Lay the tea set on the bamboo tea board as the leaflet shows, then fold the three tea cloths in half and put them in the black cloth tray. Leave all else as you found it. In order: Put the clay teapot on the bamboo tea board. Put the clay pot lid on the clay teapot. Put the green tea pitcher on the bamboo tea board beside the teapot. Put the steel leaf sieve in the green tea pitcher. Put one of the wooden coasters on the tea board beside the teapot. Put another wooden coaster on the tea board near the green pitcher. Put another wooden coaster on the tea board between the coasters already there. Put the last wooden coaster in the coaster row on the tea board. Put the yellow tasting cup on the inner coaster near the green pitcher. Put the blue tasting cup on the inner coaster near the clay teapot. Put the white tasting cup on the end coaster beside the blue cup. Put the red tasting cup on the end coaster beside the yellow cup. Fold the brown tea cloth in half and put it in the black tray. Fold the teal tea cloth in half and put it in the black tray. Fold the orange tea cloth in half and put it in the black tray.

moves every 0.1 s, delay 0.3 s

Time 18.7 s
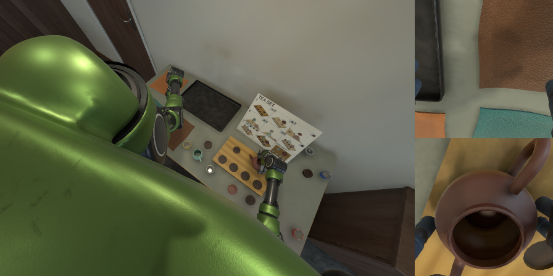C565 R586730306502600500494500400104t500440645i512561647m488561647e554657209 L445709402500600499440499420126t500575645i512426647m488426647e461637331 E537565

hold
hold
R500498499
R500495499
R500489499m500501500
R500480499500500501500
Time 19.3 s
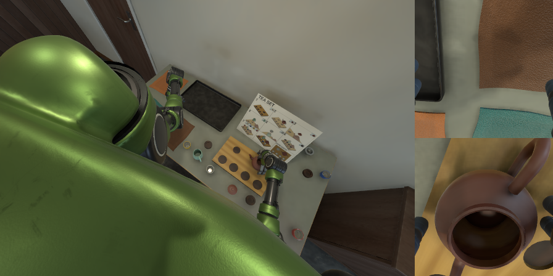C565 R586730306502600500494500400119t500431645i512568647m488567647e554657209 L445709402500600499440499420126t500575645i512426647m488426647e461637331 E537565

R500472499t500499500i500501500
R500466499
R500466499
R500472499
R500481499
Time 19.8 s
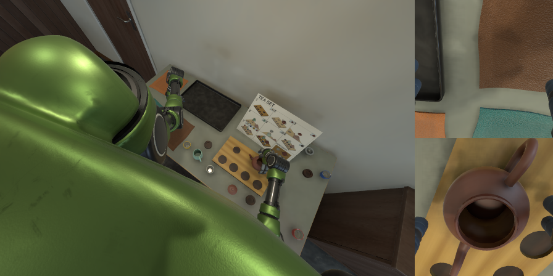C565 R586723306501600500494500400121t500431645i512568647m488568647e553657208 L445709402500600499440499420126t500575645i512426647m488426647e461637331 E537565

R500490498
hold
hold
hold
R498498496500498500500
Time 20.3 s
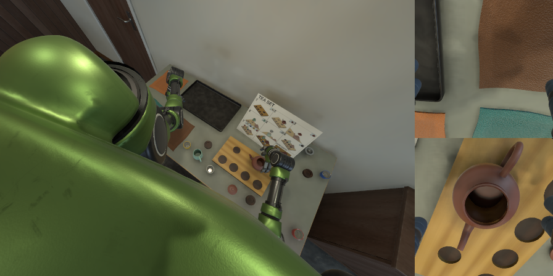C565 R586714306501600500494500400122t500430645i512569647m488568647e553657208 L445709402500600499440499420126t500575645i512426647m488426647e461637331 E537565

R494497493500496500500t500499500i500501500m500501500
R487495487500491500500
R481494482500486500500t500499500i500501500m500502500
R476493477500482500500t500499500m500501500
R472492474500480500500t500499500i500501500m500501500
R471494472500479500500
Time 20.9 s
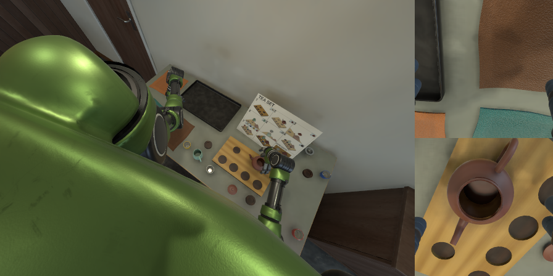C565 R583713304501600500500500400123t500429645i512570647m488569647e552657206 L445709402500600499440499420126t500575645i512426647m488426647e461637331 E537565

R470496471500479501500t500499500i500501500m500501500
R469501470500478501500
R467505470500478501500t500499500i500501500m500501500
R466507469500478500500
R465507469500479500500t500499500i500501500m500501500
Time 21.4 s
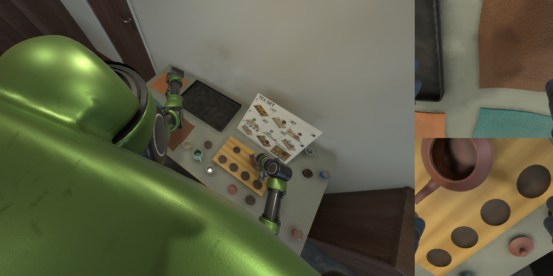C565 R572711293501600500529500404126t500428645i512571647m488571646e549656195 L445709402500600499440499420126t500575645i512426647m488426647e461637332 E537565

R465507469500479500500
R465507469500479501500t500499500i500501500m500501500
R466507469500479501500
R467507468500479501500t500499500i500501500m500501500
R468507469500479501500
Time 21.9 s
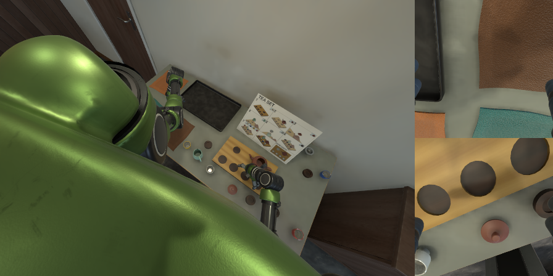C565 R557713281502600500557499418126t500426645i512573646m488573646e547654183 L445709402500600499440499420126t500575645i512426647m488426647e461637332 E537565

R470507472500481501500
R476506478500485501500
R483504484500490500500
R491502491500494500500
hold
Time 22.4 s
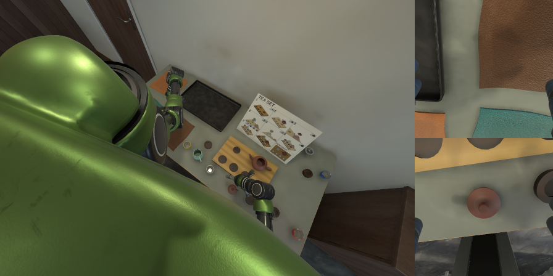C565 R544716269501600501578500438126t500425645i512574646m488574646e549650173 L445709402500600499440499420126t500575645i512426647m488426647e461637332 E537565

hold
hold
hold
hold
hold
hold
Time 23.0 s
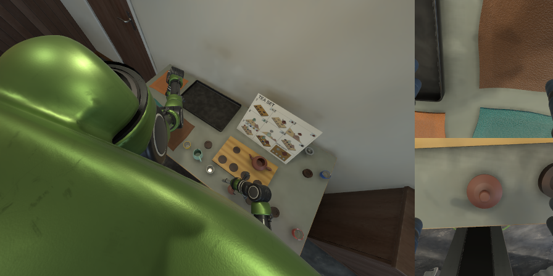C565 R540717266501600501583500444126t500425645i512574646m488574646e551649170 L445709402500600499440499420126t500575645i512426647m488426647e461637332 E537565

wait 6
R500501499t500503501i500498501m500497501
R501503499t500507503i500494502m500494502
R500505499t500506500i500495500m500494500
R500508498t500508500i500492500m500492500
R500511498t500509499i500491499m500490499
R501514498t500510499i500490499m500490499
R501515499t500510499i500490499m500489499
R501517499t500511500i500489500m500489500
